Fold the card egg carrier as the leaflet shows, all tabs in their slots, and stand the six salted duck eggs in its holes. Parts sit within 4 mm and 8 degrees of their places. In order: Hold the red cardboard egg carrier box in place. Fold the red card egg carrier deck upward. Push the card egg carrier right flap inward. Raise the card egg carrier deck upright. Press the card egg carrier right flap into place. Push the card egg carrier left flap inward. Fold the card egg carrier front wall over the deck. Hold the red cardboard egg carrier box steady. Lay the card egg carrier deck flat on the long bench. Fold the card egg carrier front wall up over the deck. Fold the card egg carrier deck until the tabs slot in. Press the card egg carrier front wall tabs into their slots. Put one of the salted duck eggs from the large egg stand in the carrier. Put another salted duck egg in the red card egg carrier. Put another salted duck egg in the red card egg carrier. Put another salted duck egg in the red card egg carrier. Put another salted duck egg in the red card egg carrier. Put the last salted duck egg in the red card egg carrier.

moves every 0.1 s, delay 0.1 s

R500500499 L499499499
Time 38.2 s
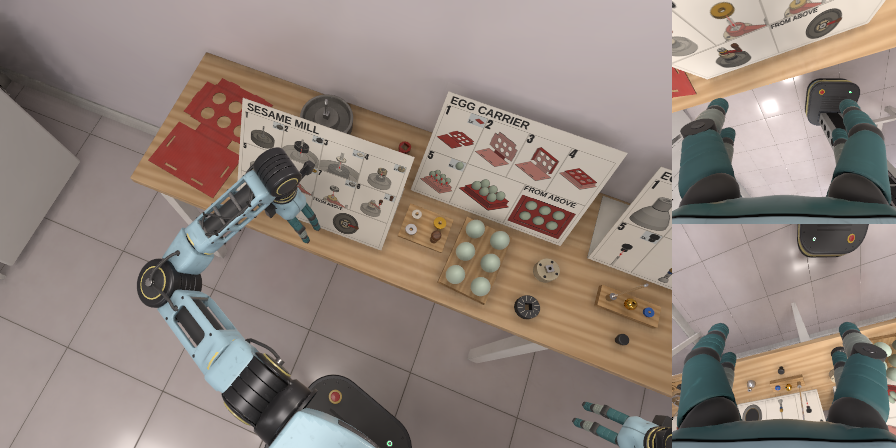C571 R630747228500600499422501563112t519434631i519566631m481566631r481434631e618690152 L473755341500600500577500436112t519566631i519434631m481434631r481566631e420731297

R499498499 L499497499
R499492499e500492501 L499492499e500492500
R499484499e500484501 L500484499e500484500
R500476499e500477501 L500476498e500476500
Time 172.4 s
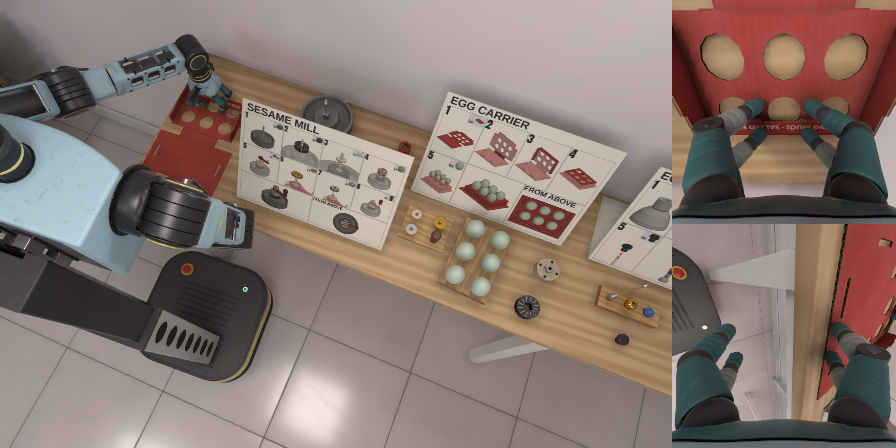C571 R383816373523580555531441574099t518442631i519557631m481557632r481443631e444751332 L411805447502600503407500536040t518528631i519472631m481472631r481528631e355725400

Ri500495501m500495501 L499504498
L500504498497500501500
Ri500495501 L500504499m500499501
Ri500496501m500495501
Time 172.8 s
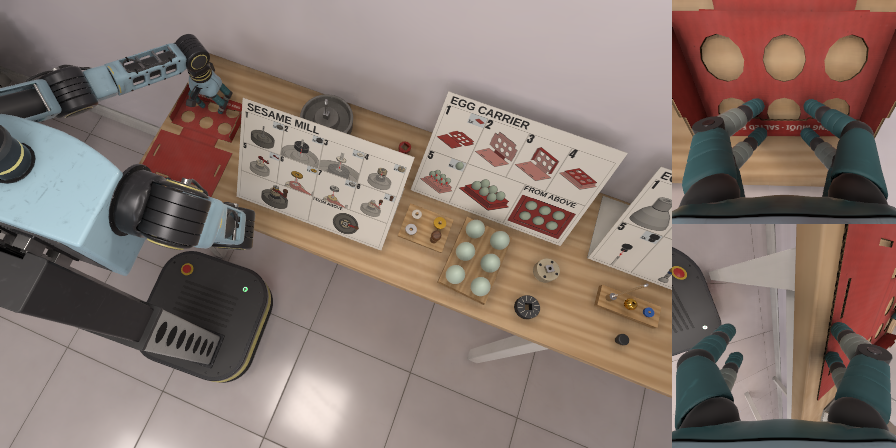C571 R383816373522581555531441574099t518442631i519557631m481557631r481443631e444751332 L411805447501600501407500536040t518528631i519472631m481473631r481528631e357723400

Lm500498501
hold
Rm500495502 L499504499m500497501
hold
Ri500496502m500496502 L499503499r500500501
L499501501502499499500r500500501
L498497501505499498500m500496500r500500501
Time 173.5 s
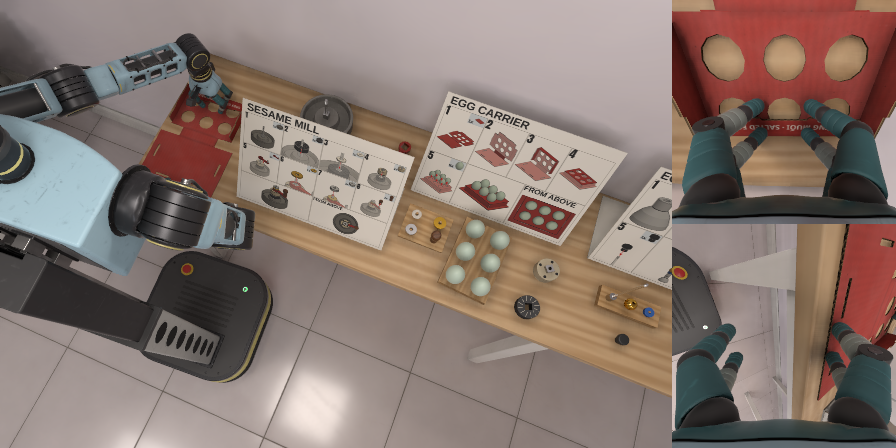C571 R384816373522581555531441574100t518442631i519558631m481558631r481443631e444751332 L411805448501600502407501536040t518528631i519472631m481472632r481528632e357724400

L498496502510499496500r500501500
L498497504513499495500
L500499506512500495500m500501500
Rm500493501 L502500508508500497500r500502500
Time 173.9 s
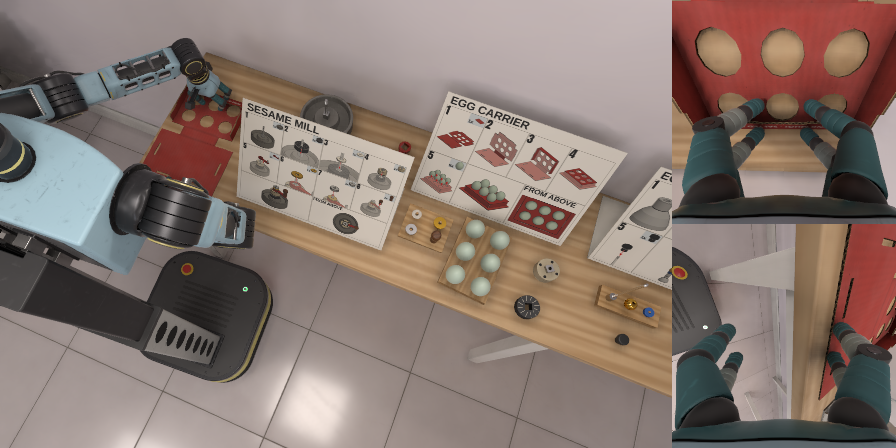C571 R384816373522581554532441574101t518442631i519559631m481559631r481443631e444751332 L411804450506599516406500535040t518528631i519472631m481469631r481527631e346731399

L504501509502500499500
Ri500493501 L504501509
L504499511m500501500
Rm500492502 L503498511502500499500
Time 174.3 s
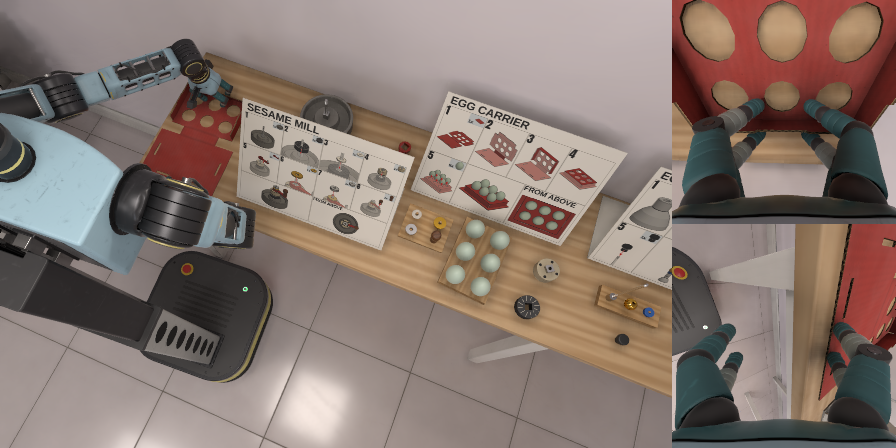C571 R384816373522581554532441575101t518442631i519559631m481559631r481443631e444751332 L412804453507598517406500535040t518528631i519472631m481471631r481529631e349729400

L503498508
Ri500493502
hold
Ri500492502 L500500500501500500500
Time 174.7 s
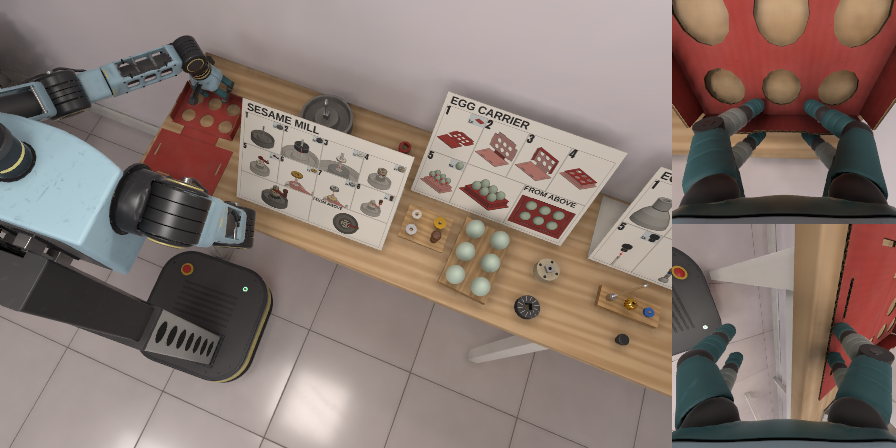C571 R384816373522581554532441575101t518442631i519559631m481559631r481443631e444751333 L413803455508598519406501535040t518528631i519472631m481471631r481529631e351728400

Rm500491503
L499500500
hold
L499498499
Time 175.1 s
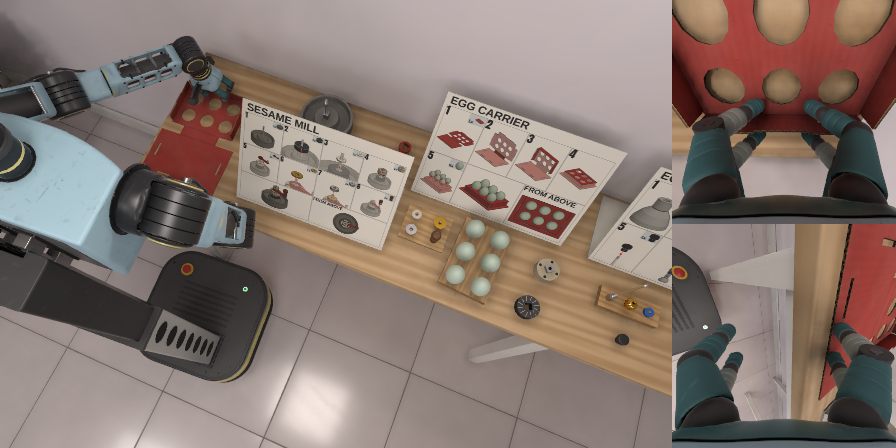C571 R384816373522581554532441575101t518442631i519559631m481559631r481443631e444751332 L413803455508598520406500535040t518528631i519472631m481471631r481529631e350728400

Ri500491502m500490502 L500491497
L500483494
L499477492
Rm500490502 L498475491499500500500
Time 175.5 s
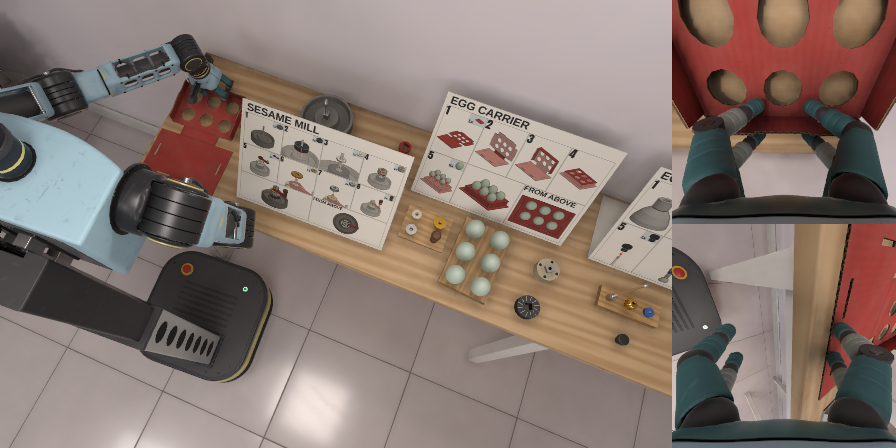C571 R384816373522581554532441574101t518442631i519559631m481559631r481443631e444751333 L413800454508598520406500535040t518528631i519472631m481471631r481529631e348729401

L497475490498500501500
L496476488497500501500e488499506
L495477487497500501500
Ri500491503 L495477487497500501500
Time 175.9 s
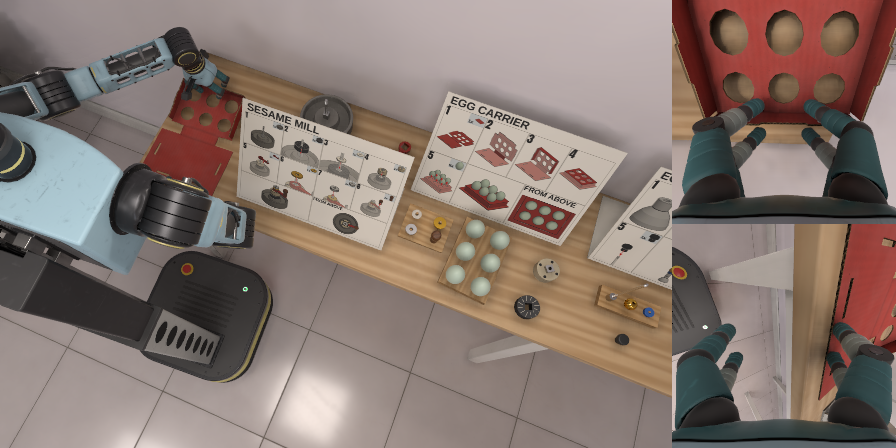C571 R384816373522581554532441574101t518442631i519559631m481559631r481443631e444751333 L412790450507598518406501535040t518528631i519472631m481471631r481529631e342730402

Rm500489503 L495477487497500501500
Rm500489503 L496476486496500502500
Ri500490502m500489502 L496476488496500502500
L496476490496500502500
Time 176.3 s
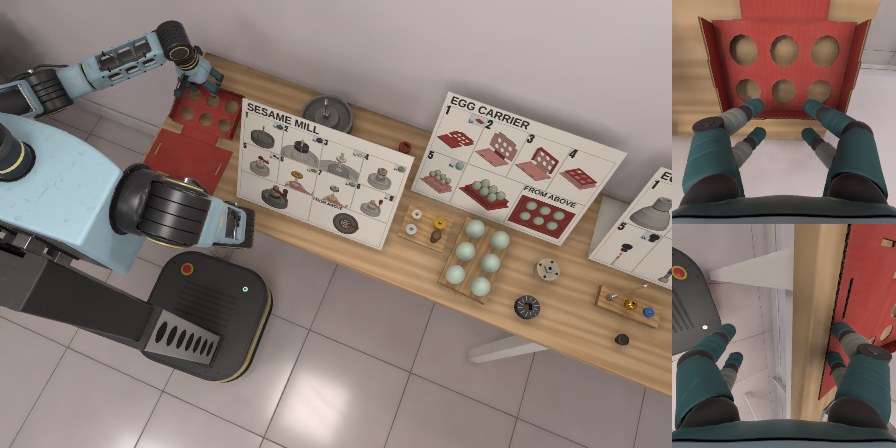C571 R384816373522581554532441574101t518442631i519559631m481559631r481443631e444751333 L411783446506599515406500535040t518528631i519472631m481471631r481529631e339730403

L497475493496500501500
L497473495496500501500
L499472499495500502500
L501474503495500502500
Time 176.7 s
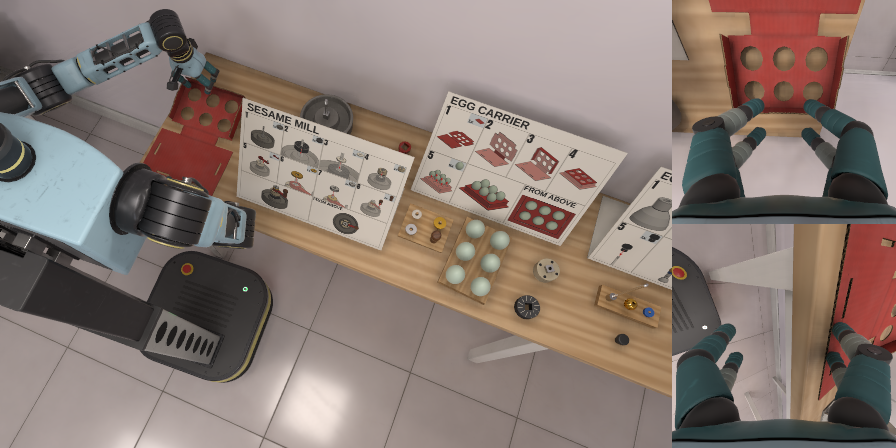C571 R384816373522581555532441574100t518442631i519558631m481558631r481443631e444751333 L409774443505599511406501535040t518528631i519472631m481471631r481529631e338729405

L504480511494500502500
L506487517495500502500
L505494515
Rm500489502
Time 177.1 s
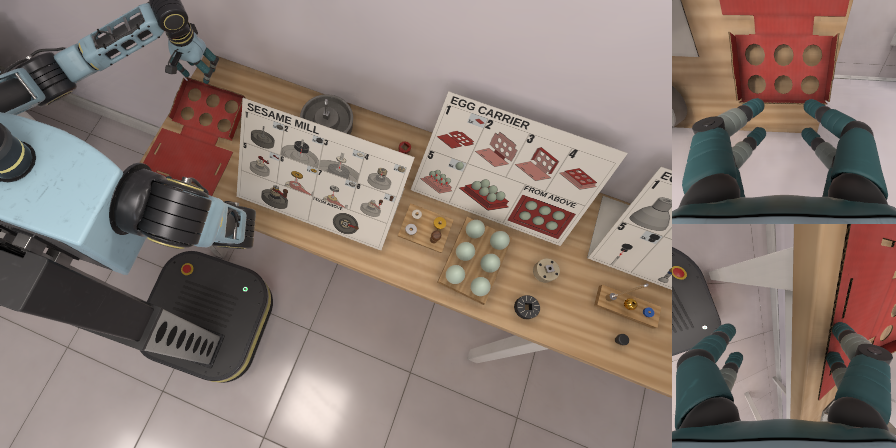C571 R384816373522581555532441574100t518442631i519558631m481558631r481443631e444751333 L411767447502600504406501535040t518528631i519472631m481471631r481529631e343724407

hold
hold
hold
R501504500 L500502499
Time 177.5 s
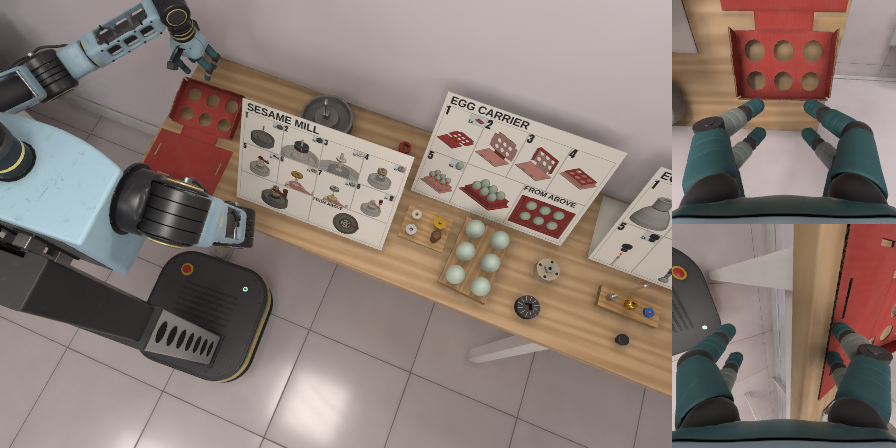C571 R384816373522581555532441574100t518442631i519558631m481558631r481443631e444751333 L411767449502600504406501535040t518528631i519472631m481471631r481529631e345722408

Re504506504 L500507499e501507500
Re505512504 L500513499e501513500
Rm500489503e506517504 L499517500e501518501
Re506519503 L500518500e501519501
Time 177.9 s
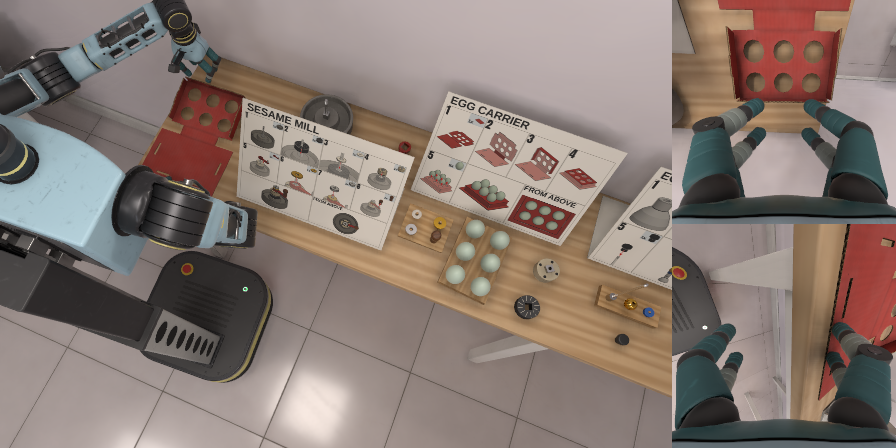C571 R384816373522581555532441574100t518442631i519558631m481558631r481443631e444753333 L411770448502600504406501535040t518528631i519472631m481471631r481529631e345724408

Re505518502 L500518500e501518500
R501505500e504515502 L500515499e501515500
Re503510501 L499510499e500510500
hold
